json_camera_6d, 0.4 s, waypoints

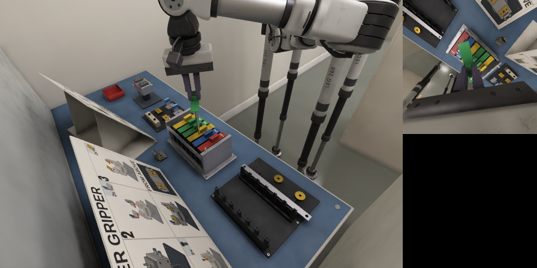R -19 -105 530, 11 72 69, -99 9 6, 11. Base. Camera 535, -12 -72 -68
{"arm": {"position": [-0.019, -0.105, 0.530], "rotation": [0.019, 0.688, -0.725, -0.993, 0.095, 0.064], "gripper": 0.011}, "base": [0.000, 0.000, 0.000]}

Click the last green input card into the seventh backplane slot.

{"arm": {"position": [-0.053, -0.139, 0.572], "rotation": [-0.421, 0.661, -0.621, -0.899, -0.216, 0.380], "gripper": 0.000}, "base": [0.000, 0.000, 0.000]}
